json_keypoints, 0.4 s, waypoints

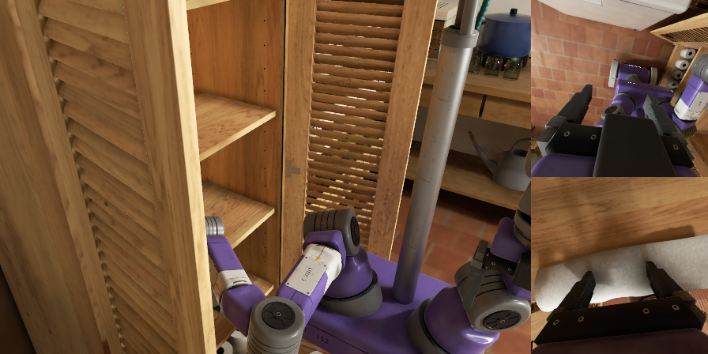R 225 -507 803, 1 -51 -86, -100 -2 0, 90. L 289 200 1164, 0 0 -100, 0 -100 0, 94. Camera 800 161 1610, -71 -48 -51, -56 83 0
{"right": {"points": [223.7, -446.3, 905.9, 279.7, -506.4, 802.5, 169.7, -508.3, 802.6]}, "left": {"points": [289.2, 200.6, 1284.1, 289.3, 143.5, 1164.1, 289.3, 257.5, 1164.0]}}

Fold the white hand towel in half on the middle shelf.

{"right": {"points": [224.0, -447.1, 901.4, 279.7, -506.4, 797.5, 169.8, -508.5, 798.0]}, "left": {"points": [289.7, 199.9, 1284.4, 289.7, 142.9, 1164.5, 289.7, 256.9, 1164.4]}}
